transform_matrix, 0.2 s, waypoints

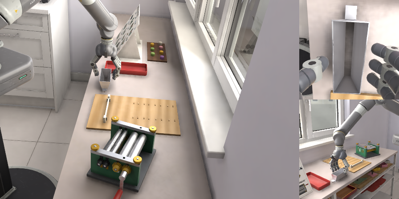R 178 633 68, 0 0 -100, 86 51 0, 71, tips 0 -48 176, 30 46 178, 0 46 178, -30 46 178. Base. Camera 960 -598 858, -32 78 -54, 89 44 10
matrix: -0.506 0.863 -0.002 0.178 0.863 0.506 0.004 0.633 0.004 0.000 -1.000 0.068; gripper: 0.071; thumb: 0.000 -0.048 0.176; index: 0.030 0.046 0.178; middle: 0.000 0.046 0.178; ring: -0.030 0.046 0.178
base: 0.000 0.000 0.000

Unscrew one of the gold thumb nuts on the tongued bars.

matrix: -0.506 0.863 -0.002 0.179 0.863 0.506 0.002 0.631 0.003 -0.001 -1.000 0.106; gripper: 0.072; thumb: 0.000 -0.049 0.176
base: 0.000 0.000 -0.001
